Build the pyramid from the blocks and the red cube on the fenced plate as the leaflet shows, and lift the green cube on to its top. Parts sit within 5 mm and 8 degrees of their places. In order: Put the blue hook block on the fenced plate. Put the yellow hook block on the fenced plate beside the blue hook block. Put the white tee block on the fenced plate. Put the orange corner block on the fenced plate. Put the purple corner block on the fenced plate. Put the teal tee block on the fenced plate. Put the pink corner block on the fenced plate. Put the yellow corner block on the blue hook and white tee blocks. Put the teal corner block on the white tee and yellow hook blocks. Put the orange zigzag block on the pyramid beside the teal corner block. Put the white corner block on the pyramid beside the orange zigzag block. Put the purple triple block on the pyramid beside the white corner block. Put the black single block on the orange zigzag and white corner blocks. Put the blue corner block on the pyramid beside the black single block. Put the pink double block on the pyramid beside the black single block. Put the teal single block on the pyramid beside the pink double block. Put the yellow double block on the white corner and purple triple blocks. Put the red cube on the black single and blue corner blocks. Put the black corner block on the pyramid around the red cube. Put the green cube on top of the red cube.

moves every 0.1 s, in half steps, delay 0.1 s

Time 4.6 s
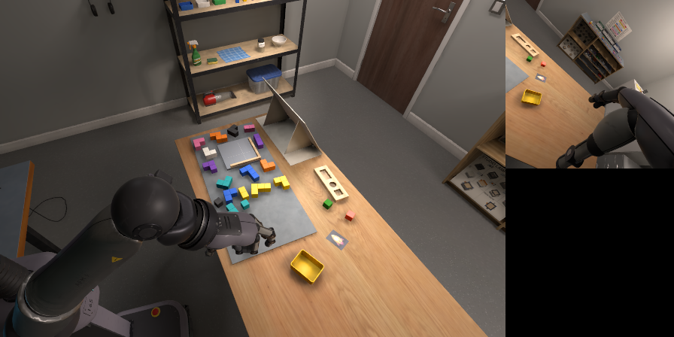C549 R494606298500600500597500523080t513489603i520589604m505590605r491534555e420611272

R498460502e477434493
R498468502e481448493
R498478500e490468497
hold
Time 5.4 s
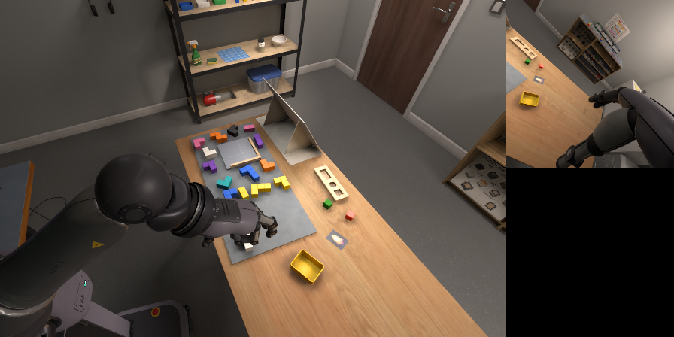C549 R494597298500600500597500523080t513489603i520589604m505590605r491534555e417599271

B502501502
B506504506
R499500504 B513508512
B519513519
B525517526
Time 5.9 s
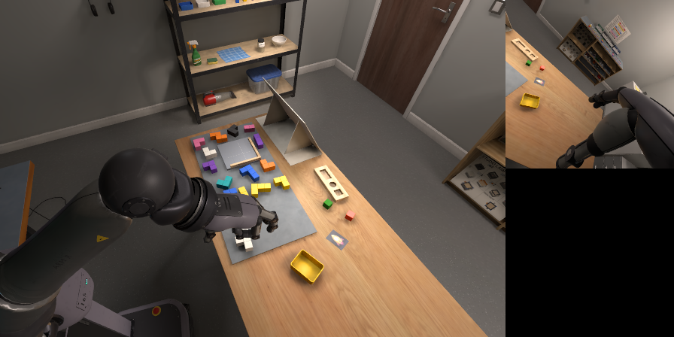C549 R495596300500600501597500524080t513489603i520589604m505590605r491534555e420599274

B531521531
B536525536
B541528541
B545532546
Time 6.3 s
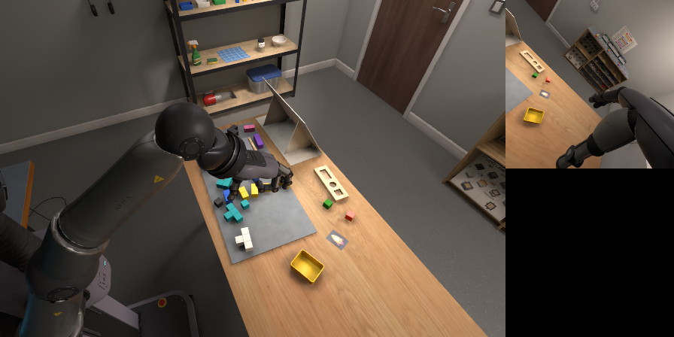C549 R504596325500600500594500533080t513489603i520589604m505590605r491534555e430599290

B549535551
B553538555
B556539558
B558541560
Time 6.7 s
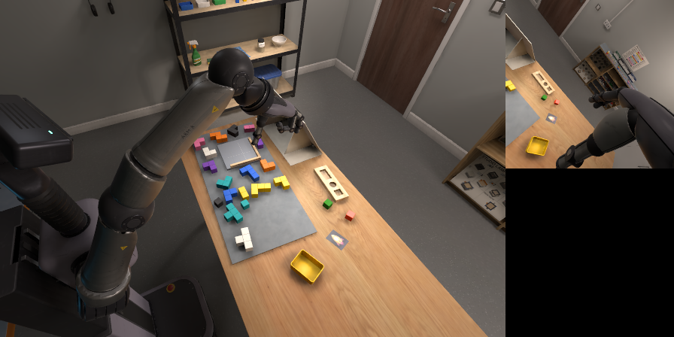C549 R514597364500600500589500546080t513489603i520589604m505590605r491534555e446599319

B560543562
B562545563
B562545564
B562545565
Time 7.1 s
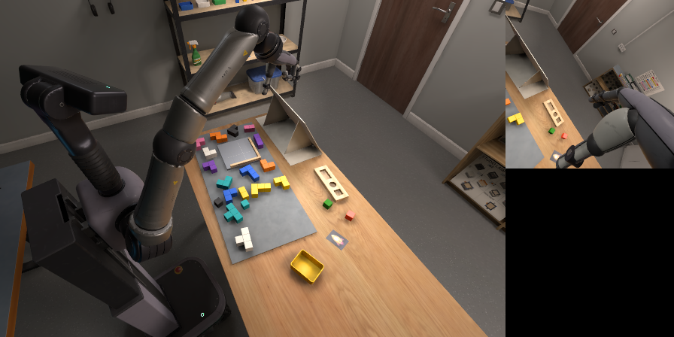C549 R518597413500600500580500561080t513489603i520589604m505590605r491534555e459599358

B562545564
B561544563
B559543561
B557541559
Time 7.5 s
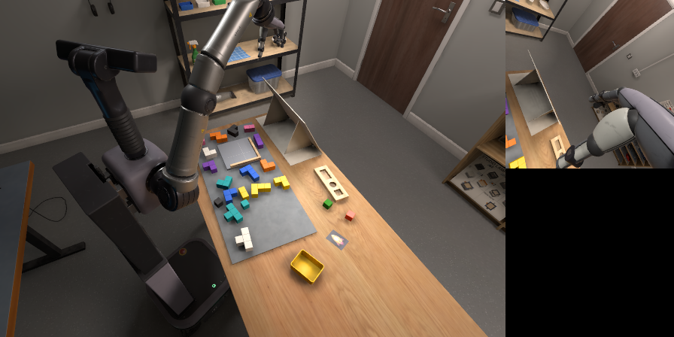C549 R515597459499600500569500573080t513489603i520589604m505590605r491534555e465599399

B555539556
B551536553
B547534549
B543530544
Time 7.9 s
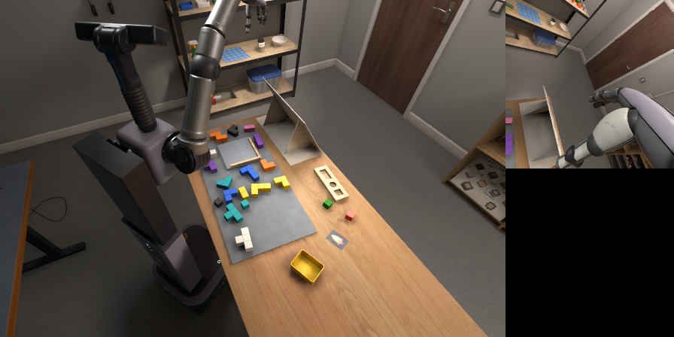C549 R503597505500600500556500583080t513489603i520589604m505590605r491534555e464599437

B539527539
B534523534
B528519529
B522515523
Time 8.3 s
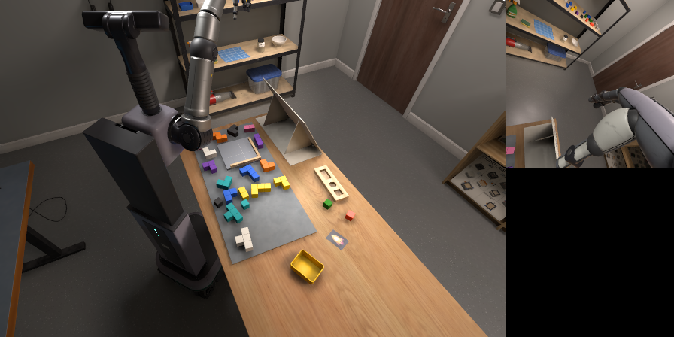C549 R488597540500600500544500590080t513489603i520589604m505590605r491534555e460599463

B516511516
B510506510
hold
hold
